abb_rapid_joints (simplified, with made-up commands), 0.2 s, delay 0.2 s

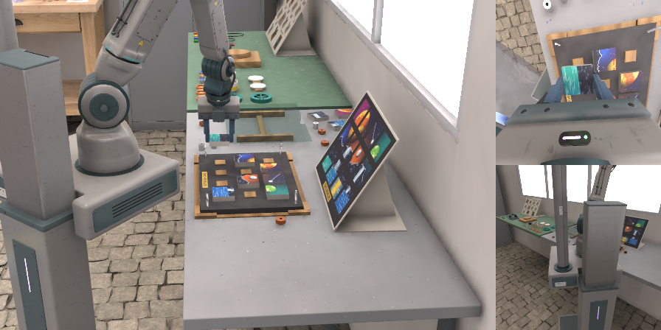R joints 43 26 33 138 -21 13 -31, 420 -52 110, 16 13 -98, 61 -79 0, 55. Torso joints 610. Base. Camera -943 -1161 822, 73 54 -41, 60 -80 0
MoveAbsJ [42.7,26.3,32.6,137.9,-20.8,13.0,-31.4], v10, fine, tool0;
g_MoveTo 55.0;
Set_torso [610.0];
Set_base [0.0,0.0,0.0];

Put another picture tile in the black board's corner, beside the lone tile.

MoveAbsJ [30.4,34.4,22.1,135.3,-30.2,5.7,-23.6], v300, fine, tool0;
g_MoveTo 45.2;
Set_base [0.1,0.0,0.0];
